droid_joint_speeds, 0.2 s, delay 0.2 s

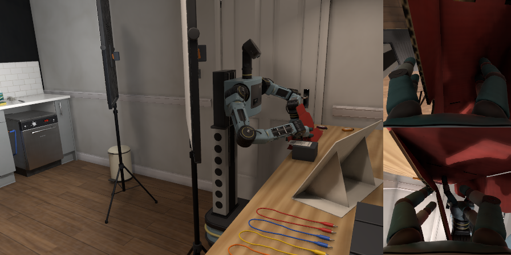R joints 29 38 -49 108 98 -52 -160, 406 29 880, -2 91 -42, -97 -11 -20, 45, tips 19 -31 131, 19 30 131, -19 30 131, -19 -30 131. L joints 59 51 -83 134 -126 88 80, 351 133 822, 18 -1 -98, 98 -3 18, 112, tips 19 66 131, 19 -66 131, -19 -66 131, -19 66 131. Torso joints 656. Base. Camera 742 -1769 1392, -52 82 -25, 85 53 -4

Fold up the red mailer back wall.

[0.05, -0.03, 0.02, -0.05, 0.05, -0.05, 0.07, 0.74, 0.000, 0.000, 0.000, 0.000, 0.000, 0.000, 0.000, 0.000, 0.000, 0.000, 0.000, 0.000, 0.00, 0.00, 0.00, 0.00, 0.00, 0.00, 0.00, 0.10, 0.000, 0.000, 0.000, 0.000, 0.000, 0.000, 0.000, 0.000, 0.000, 0.000, 0.000, 0.000, 0.000, 0.000, 0.000, 0.00]
